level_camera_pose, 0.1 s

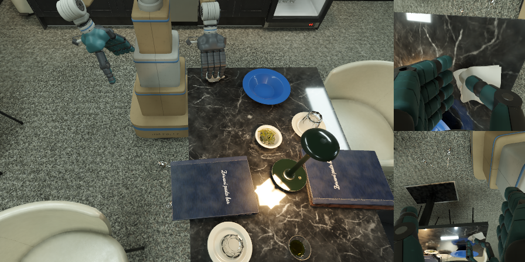R -339 749 799, 37 93 -4, 11 0 99, 156, tips 0 -96 181, 43 93 184, 14 93 184, -14 93 184, -43 93 184. L 90 833 842, 7 87 -48, -14 49 86, 23, tips 0 25 180, 43 -23 184, 14 -23 184, -14 -23 184, -43 -23 184. Camera 1630, 2 86 51, 100 -2 0
R415687450537593496511500599156t500500500i500500500m500500500r500500500l500500500 L523708460507587452486549586023t500500500i500500500m500500500r500500500l500500500

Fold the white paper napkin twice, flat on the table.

L524706460506592461485539591029t500503500i500498500m500498500r500498500l500498500
